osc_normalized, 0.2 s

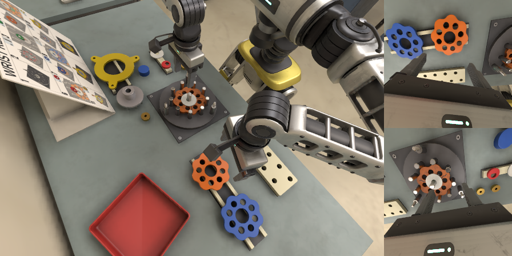R 346 15 108, 0 0 -100, 12 -99 0, 65. L 354 313 116, 0 1 -100, -24 -97 0, 99. Base. Camera 547 384 566, -27 -37 -89, -89 45 8

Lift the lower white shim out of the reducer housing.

[0.000, 0.178, 0.001, 0.000, 0.000, 0.000, -0.18, 0.000, 0.000, 0.000, 0.000, 0.000, 0.000, -0.81, 0.000, 0.000, 0.000]
